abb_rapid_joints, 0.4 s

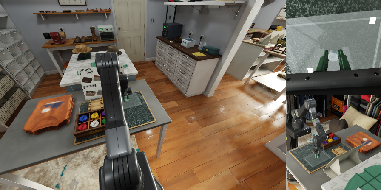R joints 6 60 66 0 54 -6, 661 -128 41, 0 0 -100, 1 100 0, 23. Torso joints 472. Base. Camera -87 -29 728, 72 -25 -65, -33 -94 0
MoveAbsJ [6.0,59.8,65.9,0.2,54.4,-5.6], vmax, fine, tool0;
g_MoveTo 23.2;
Set_torso [471.8];
Set_base [0.0,0.0,0.0];

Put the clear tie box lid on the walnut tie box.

MoveAbsJ [5.9,57.6,65.8,0.2,56.7,-5.4], vmax, fine, tool0;
g_MoveTo 0.0;
